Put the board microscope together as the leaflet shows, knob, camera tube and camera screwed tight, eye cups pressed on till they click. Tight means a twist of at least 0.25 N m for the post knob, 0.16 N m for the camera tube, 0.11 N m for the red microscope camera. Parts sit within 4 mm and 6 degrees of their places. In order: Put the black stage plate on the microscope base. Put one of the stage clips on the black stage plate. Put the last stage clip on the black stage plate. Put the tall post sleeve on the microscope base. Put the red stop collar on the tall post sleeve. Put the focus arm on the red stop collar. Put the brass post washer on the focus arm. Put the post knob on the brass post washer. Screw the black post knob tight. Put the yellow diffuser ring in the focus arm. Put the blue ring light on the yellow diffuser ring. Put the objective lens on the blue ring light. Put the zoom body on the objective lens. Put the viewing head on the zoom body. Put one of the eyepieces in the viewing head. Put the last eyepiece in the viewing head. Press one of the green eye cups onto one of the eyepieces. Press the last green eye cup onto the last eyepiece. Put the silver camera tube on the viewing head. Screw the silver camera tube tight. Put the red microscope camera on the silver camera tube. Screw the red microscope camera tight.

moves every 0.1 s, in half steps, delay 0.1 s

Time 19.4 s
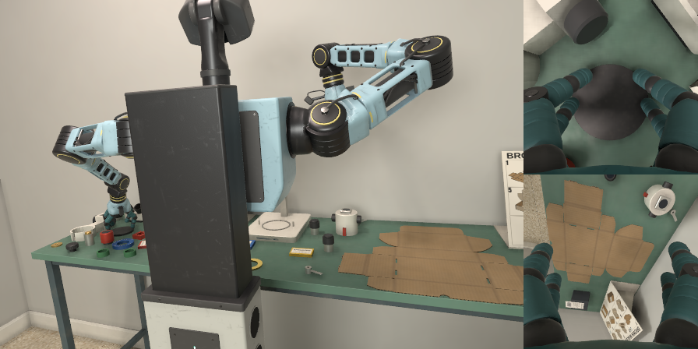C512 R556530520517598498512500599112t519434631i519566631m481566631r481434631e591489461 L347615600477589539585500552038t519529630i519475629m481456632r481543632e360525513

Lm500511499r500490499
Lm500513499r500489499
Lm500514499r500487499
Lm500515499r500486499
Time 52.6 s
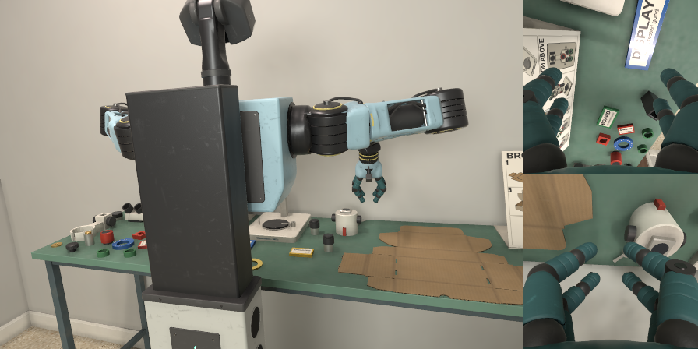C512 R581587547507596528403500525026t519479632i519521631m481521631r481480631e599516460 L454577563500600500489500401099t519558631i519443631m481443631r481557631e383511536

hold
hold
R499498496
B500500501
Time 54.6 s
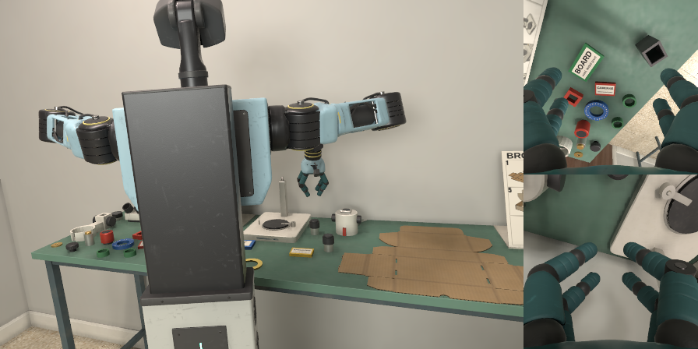C512 R537587577499596528400500496026t519479632i519521631m481521631r481480631e579516500 L411577558500600500518500402099t519558631i519443631m481443631r481557631e351511511

R556512498496510500500 L480510508500536500500t500494501i500510502m500510502r500490502
R590520498494516500500 L466518516500556500500t500498501i500504501m500504501r500497501
R610524498492518500500 L458522522500570500500t500494500i500510501m500510501r500491501
R624526498490520500500 L452524524500580500500t500498499i500500499m500500499r500500499
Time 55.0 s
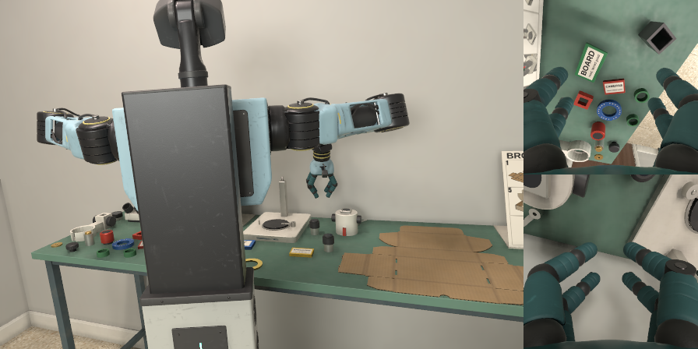C512 R548590577500597525400499502026t519479632i519521631m481521631r481480631e581517497 L407579560500600500494500400089t519554632i519449632m481449632r481552632e350512511

R626528498490522500500 L450524524500582500500i500501499m500501499e492510492
R620534498492522500500 L450526524502584500500t500498500i500499499r500500499e494510494
R606542498494520498500 L450526524502584500500t500497500i500504500m500504500r500496500e496508496
R574548500496514498500 L450526524502584500500t500496500i500503500m500503500r500498500e496510496
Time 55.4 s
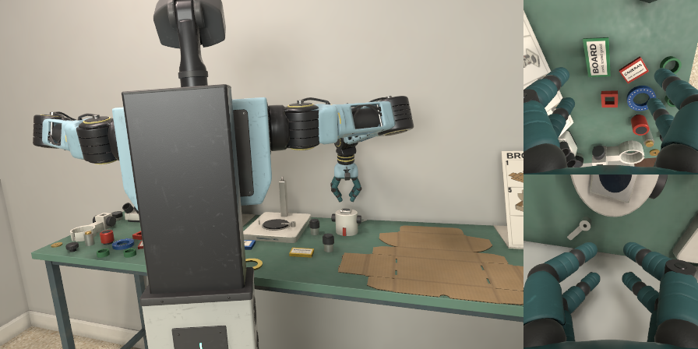C512 R570596577502598519401499515026t519479632i519521631m481521631r481480631e582519494 L398584565500600500446500416084t519551631i519450632m481450632r481550632e348514509

R540550502 L450526524500584500500t500496499i500503499m500503499r500497499e498508498
R514534504 L450526524500584500500t500496499i500503499m500503499r500497499
R502518500 L450526524500584500500t500496500i500503500m500503500
L448526524502582502500t500496500i500503500m500504500r500496500
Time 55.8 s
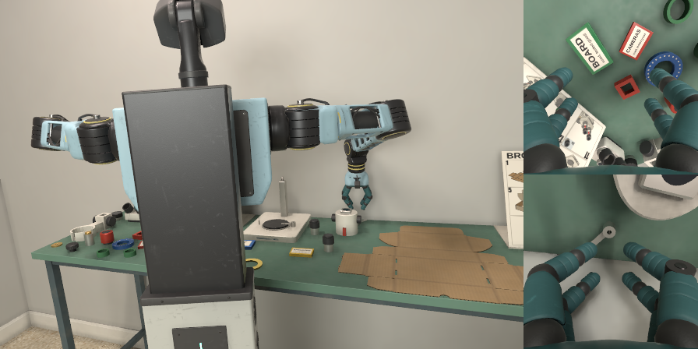C512 R578603578503598517402500520026t519479632i519521631m481521631r481480631e581522496 L390589569501600499411500453075t519546631i519454631m481454631r481547631e347516508

L450524524502582502500t500495500i500507500m500507500r500494500
L450524524502584500500t500496500i500504500m500504500r500495500
L452526524502584500500t500495500i500507500m500507500r500493500
L452534524502582500500i500503500m500503500r500496500e506510510
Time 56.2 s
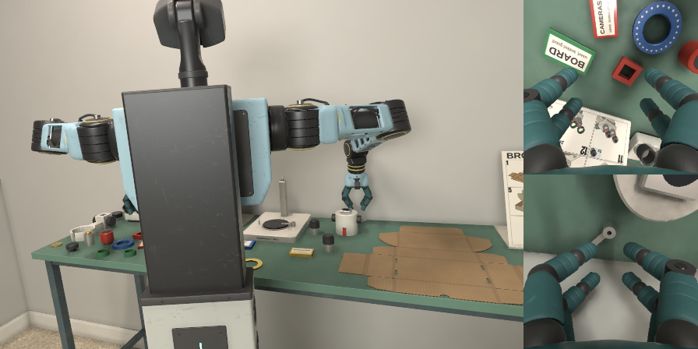C512 R578604578504598518402500520026t519479632i519521631m481521631r481480631e581522496 L381594574501600499400501503065t519541631i519459631m481459631r481541631e347518508

L456544522502574502500t500494500i500509500m500509500r500492500
L468550516502554502500t500499500i500501500m500500499r500499500
L482550506500530502500i500499500m500499500
L494536500
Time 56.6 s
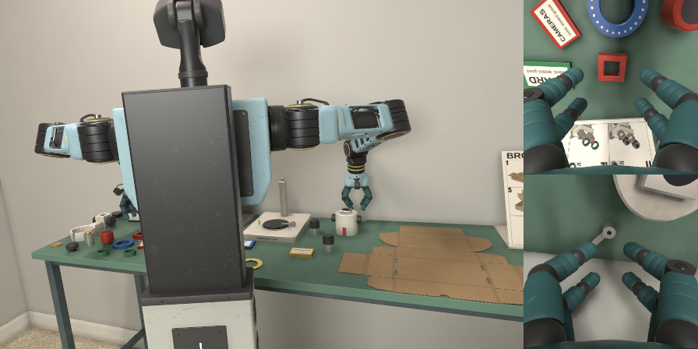C512 R578604578504598518402500520026t519479632i519521631m481521631r481480631e581522496 L374602578500600500410500543056t519537631i519465631m481465631r481536631e349521510

hold
R500498498 L500504498502500500500
hold
hold
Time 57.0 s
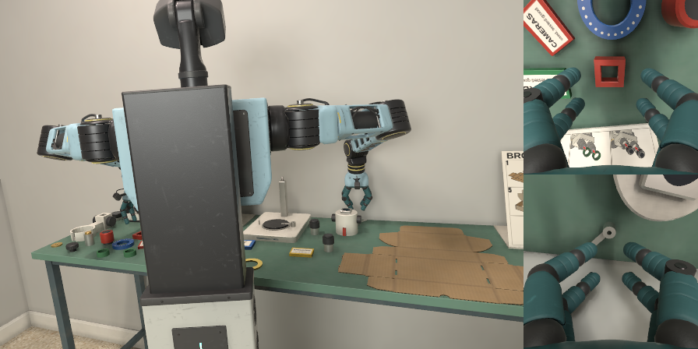C512 R578604578504598518402500520026t519479632i519521631m481521631r481480631e581522496 L373605578500600500411500545059t519538631i519462631m481462631r481538631e350523510

R502516504498500500500
R504536508
R504552508
R504556506e482514528
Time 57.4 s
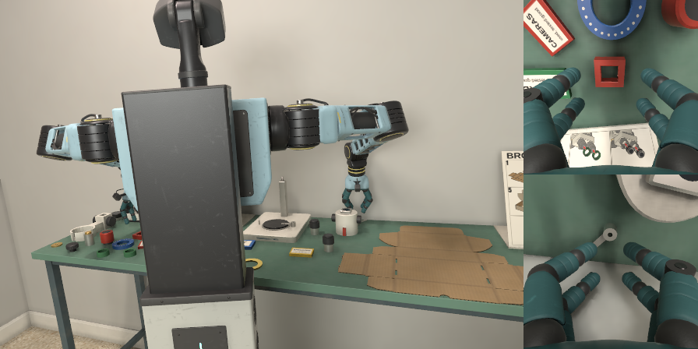C512 R578608579503599516402500520026t519479632i519521631m481521631r481480631e580523498 L373605578500600500411500545059t519538631i519462631m481462631r481538631e349523510

R502550502
R500540498
R498524496
hold
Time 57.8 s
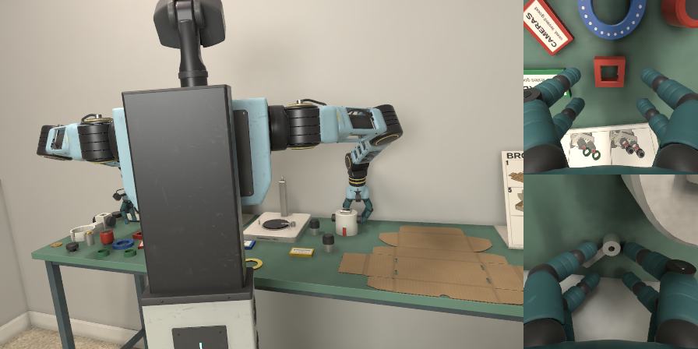C512 R579617579503599516402500520026t519479632i519521631m481521631r481480631e578526502 L373605578500600500411500545059t519538631i519462631m481462631r481538631e349523510

hold
hold
Rt500506500i500495500m500495500r500506500
hold
Rt500506500i500495500m500495500
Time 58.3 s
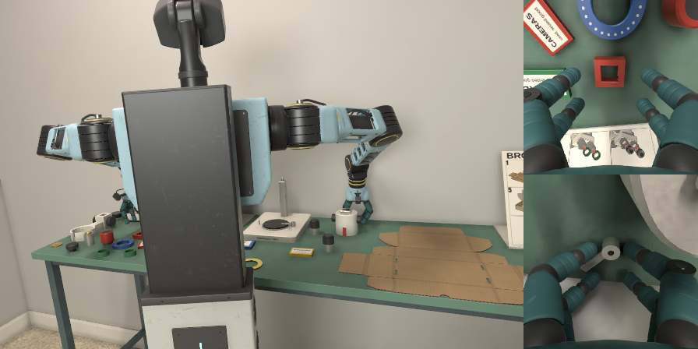C512 R578617579504599517402500520024t519480632i519520631m481520631r481480631e577526503 L373605578500600500411500545059t519538631i519462631m481462631r481538631e349523510

Rt500506500i500495500m500495500r500506500
Rt500506500i500495500m500495500r500506500
Rt500501500i500499500m500495500r500506500
Rt500500499m500495500r500506500
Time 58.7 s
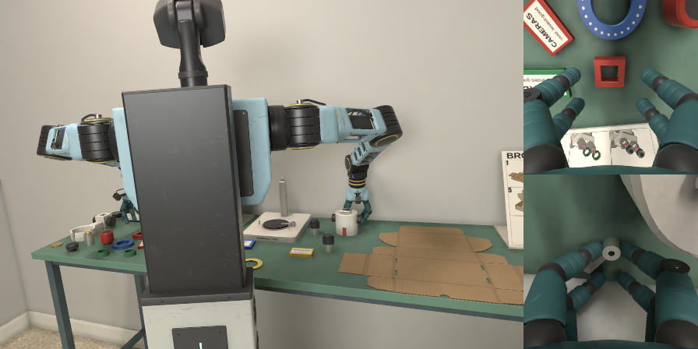C512 R578617579504599517402500520014t519486632i519516632m481514631r481488631e577526502 L373605578500600500411500545059t519538631i519462631m481462631r481538631e349523510

Rm500495500r500506500
Rm500495500r500505500
Rm500495500
R500498498t500504499i500494498m500497498r500504498
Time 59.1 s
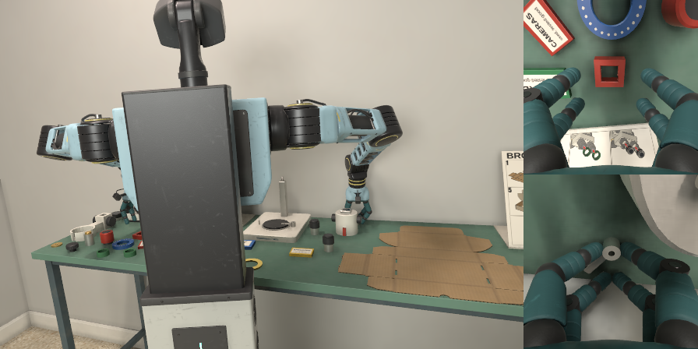C512 R578617579504599517402500520015t519485631i519516632m481509631r481494632e577526503 L373605578500600500411500545059t519538631i519462631m481462631r481538631e349523510

Rt500508497i500488496m500491495r500509495
R500496498t500511495i500483493m500486492r500515491
R498486496t500511495i500482492m500485492r500515491
R496474494r500515492
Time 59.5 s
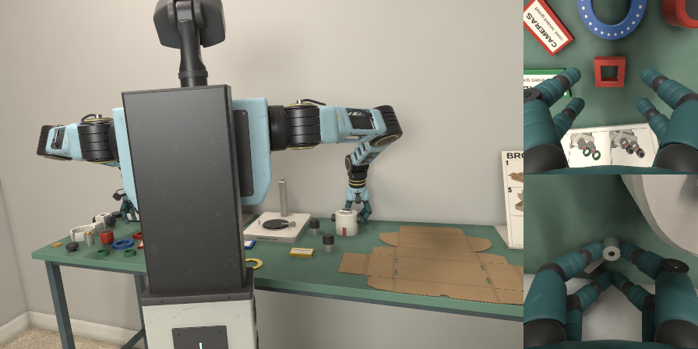C512 R579617579504599517402500520012t519487631i519515631m481507630r481496631e577526502 L373605578500600500411500545059t519538631i519462631m481462631r481538631e349523510

R496460492
R496452492
R496452492
R496458494
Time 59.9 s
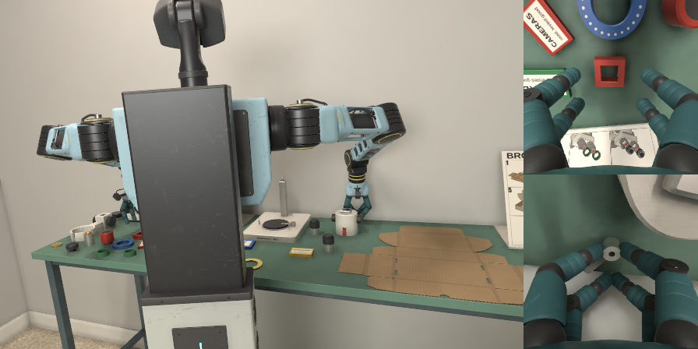C512 R578611578504599517402500520011t519487630i519515631m481507630r481496630e579524500 L373605578500600500411500545059t519538631i519462631m481462631r481538631e349523510

R498472496
hold
hold
hold
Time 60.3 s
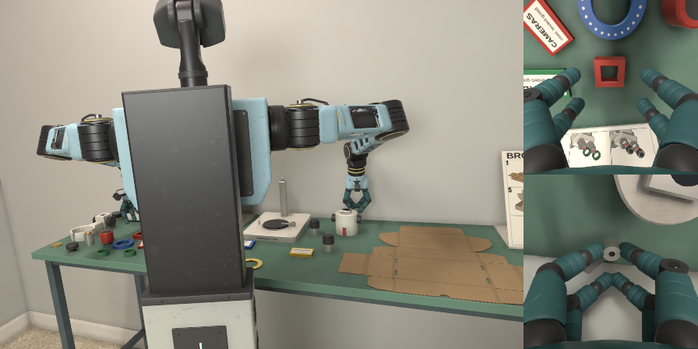C512 R578606578504599517402500520011t519487630i519515631m481507630r481496630e581522498 L373605578500600500411500545059t519538631i519462631m481462631r481538631e349523510

R496474494500502500500
R492448488500504500500
R474422480500510502500
R454414474500516502500
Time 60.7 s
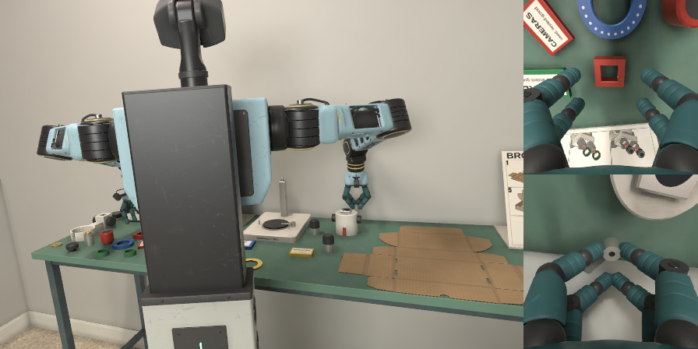C512 R577601577504599517402500521011t519487630i519515631m481507630r481496630e581521496 L374605578500600500411500545059t519538631i519462631m481462631r481538631e349523510

R426426466498524502500
R408446462498528500500
R394464460498532502500e498486500
R390474460500532502500e496488510
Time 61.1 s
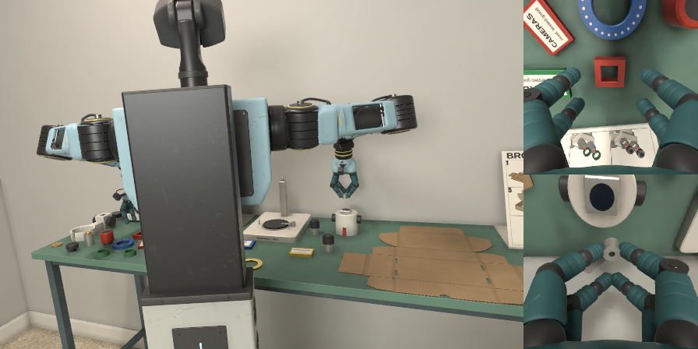C512 R564589571506599516406500535011t519487630i519515631m481507630r481496630e584518491 L373605578500600500411500545059t519538631i519462631m481462631r481538631e349523510

R386480462500532502500e490486522 L498498498
R384484466500532502500e482486538
R382494476498534502500
R380502486500536502500
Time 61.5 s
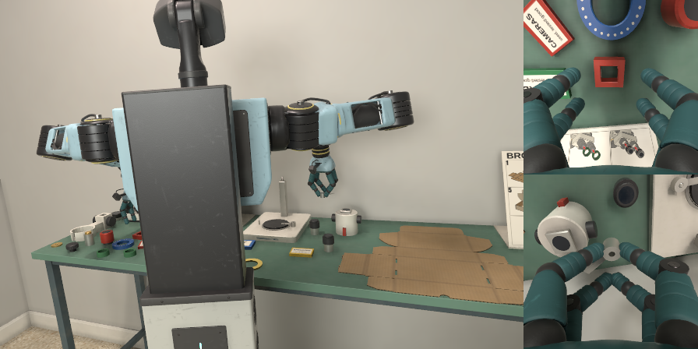C512 R544585565508598515415499553011t519487630i519515631m481507630r481496630e583516494 L373605578500600500411500545059t519538631i519462631m481462631r481538631e349523510

R380514498500536502500
R384522510500536502500
R390532522502534502500
R394538530502532502500e420510586
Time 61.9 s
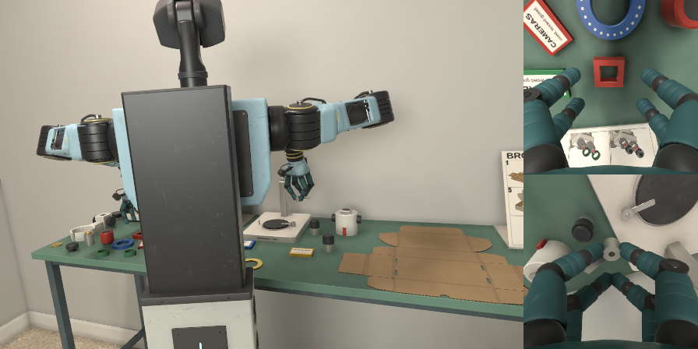C512 R523588566511599513429499571011t519487630i519515631m481507630r481496630e574515507 L373605578500600500411500545059t519538631i519462631m481462631r481538631e349523510

R396544536504532502500e408516584
R398546538504532502500e406522574
R400548540504532502500e400528566
R404546540504530502500
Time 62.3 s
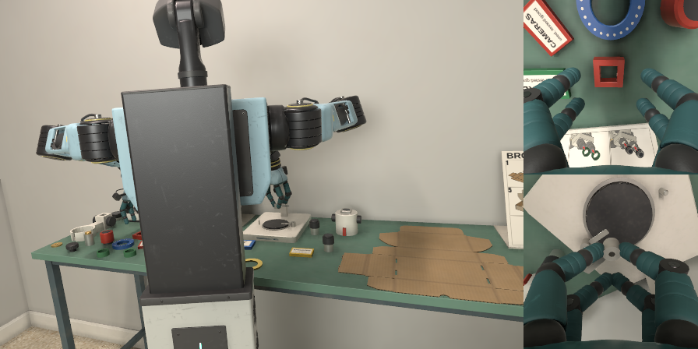C512 R505596573514598511445498584011t519487630i519515631m481507630r481496630e559517522 L373605578500600500411500545059t519538631i519462631m481462631r481538631e349523510

R418538534504524502500
R438528524504518502500
R464516514
hold
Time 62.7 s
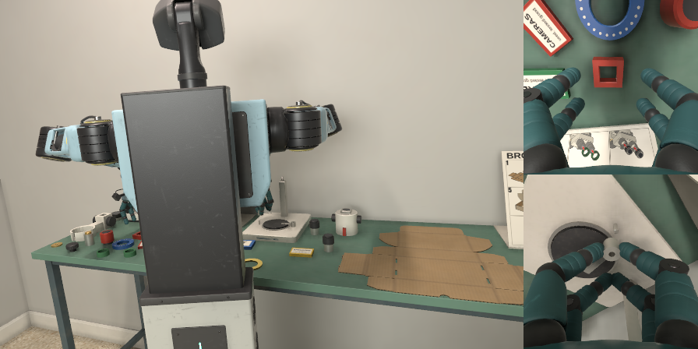C512 R491603578515598510458497591011t519487630i519515631m481507630r481496630e543523530 L373605578500600500411500545059t519538631i519462631m481462631r481538631e349523510

hold
R502498498
hold
hold
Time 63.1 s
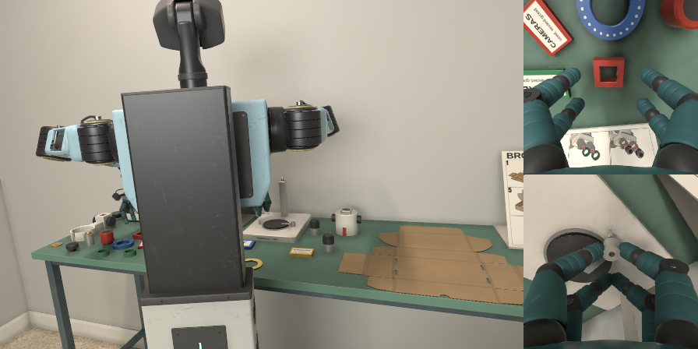C512 R490603579515598511459496591011t519487630i519515631m481507630r481496630e541524531 L373605578500600500411500545059t519538631i519462631m481462631r481538631e349523510

hold
hold
R504500498
R504500498500502500500
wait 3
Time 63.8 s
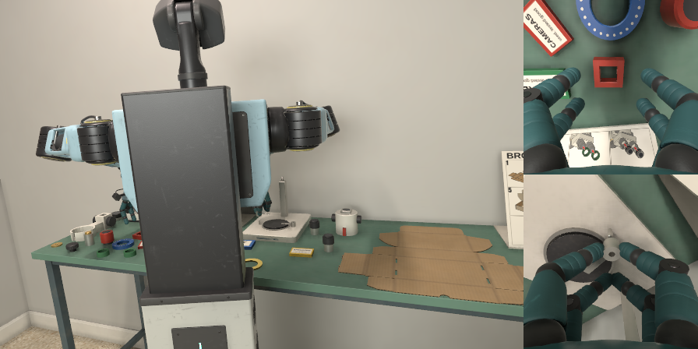C512 R490603579515598511459496591011t519487630i519515631m481507630r481496630e541524531 L373605578500600500411500545059t519538631i519462631m481462631r481538631e349523510

R502512498500498498500
R502524498
R502532498
R502528498500500498500
R502524498
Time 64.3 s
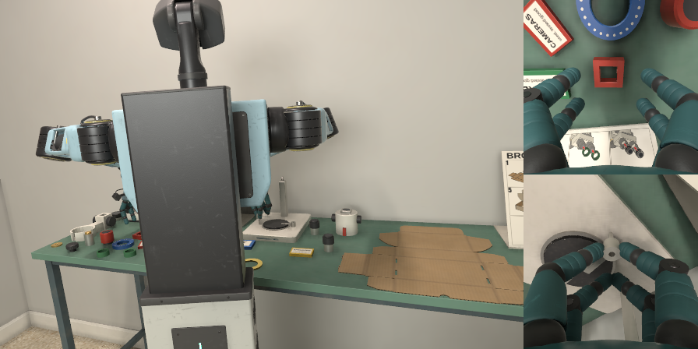C512 R490607579516598511459497591011t519487630i519515631m481507630r481496630e540525531 L373605578500600500411500545059t519538631i519462631m481462631r481538631e349523510

R502520498
R502514498
hold
hold
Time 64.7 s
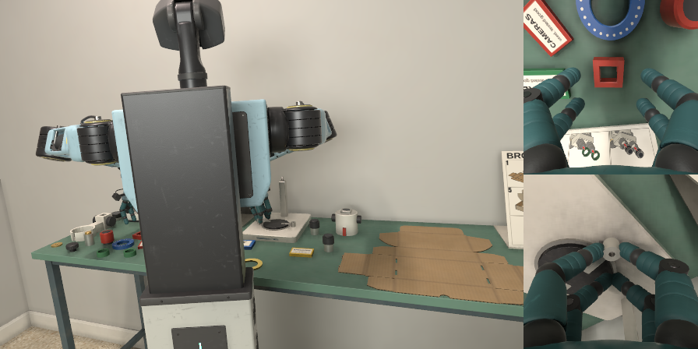C512 R490611579517598510459497591011t519487630i519515631m481507630r481496630e539528531 L373605578500600500411500545059t519538631i519462631m481462631r481538631e349523510

hold
Rt500507498i500486494m500489495r500511495
Rt500502499i500495498m500496498r500504498
Rt500499500i500501500m500501500r500499500
Rt500497500i500503500m500503500r500497500
